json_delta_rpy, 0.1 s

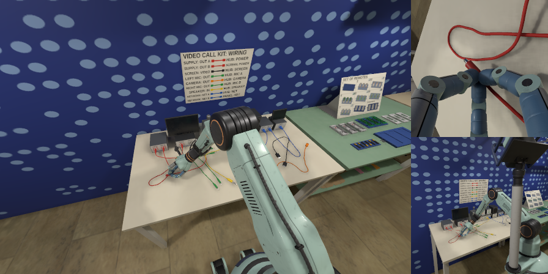R 503 276 42, -1 72 -69, 1 -69 -72, 1, tips 0 -9 146, 8 3 143, -7 3 143. Base. Head -14 44. Camera 52 190 731, 70 -17 -69, -24 -97 0

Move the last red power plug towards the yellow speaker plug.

{"arm": {"position": {"x": 0.2, "y": -0.2, "z": 1.5}}}
